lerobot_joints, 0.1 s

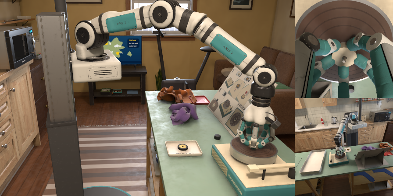R joints 44 69 54 -1 58 -161, 560 -507 110, 0 0 -100, -47 88 0, 30, tips 0 -22 145, 21 -8 145, 14 18 145, -14 19 145, -21 -6 145. Torso joints 788. Base. Camera -49 -1200 573, 27 90 -33, 96 -28 1
{"j1.pos": 43.9, "j2.pos": 68.7, "j3.pos": 53.6, "j4.pos": -1.1, "j5.pos": 57.6, "j6.pos": -161.3, "grip.pos": 19, "thumb_x.pos": 0.0, "thumb_y.pos": -21.9, "thumb_z.pos": 145.3, "index_x.pos": 20.9, "index_y.pos": -8.2, "index_z.pos": 145.0, "middle_x.pos": 13.8, "middle_y.pos": 18.1, "middle_z.pos": 145.2, "ring_x.pos": -14.3, "ring_y.pos": 18.8, "ring_z.pos": 145.0, "little_x.pos": -21.2, "little_y.pos": -5.7, "little_z.pos": 144.5, "t1.pos": 788.3, "forward.pos": 0.0, "left.pos": 0.0, "turn_left.pos": 0.0}

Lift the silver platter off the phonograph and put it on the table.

{"j1.pos": 43.8, "j2.pos": 67.9, "j3.pos": 53.8, "j4.pos": -1.1, "j5.pos": 58.2, "j6.pos": -161.3, "grip.pos": 9, "thumb_x.pos": 0.0, "thumb_y.pos": 4.5, "thumb_z.pos": 128.3, "index_x.pos": -13.6, "index_y.pos": 5.0, "index_z.pos": 117.2, "middle_x.pos": -9.2, "middle_y.pos": -12.7, "middle_z.pos": 116.3, "ring_x.pos": 8.5, "ring_y.pos": -11.7, "ring_z.pos": 117.3, "little_x.pos": 13.9, "little_y.pos": 2.9, "little_z.pos": 118.0, "t1.pos": 788.5, "forward.pos": 0.1, "left.pos": 0.1, "turn_left.pos": 0.0}
